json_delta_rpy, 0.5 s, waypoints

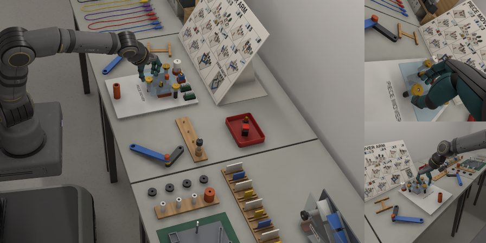R 487 107 79, 0 0 -100, 77 64 0, 36, tips 13 15 104, 18 63 105, 4 64 105. Camera 353 -1159 1134, 14 69 -71, 99 -16 4

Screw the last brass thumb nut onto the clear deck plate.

{"arm": {"rotation": {"roll": -0.2, "pitch": -0.1, "yaw": 48.3}, "thumb": {"thumb_x": 0.0, "thumb_y": -0.6, "thumb_z": 0.0}, "index": {"index_x": 0.0, "index_y": -0.2, "index_z": 0.0}, "middle": {"middle_x": 0.0, "middle_y": -0.3, "middle_z": -0.1}}}
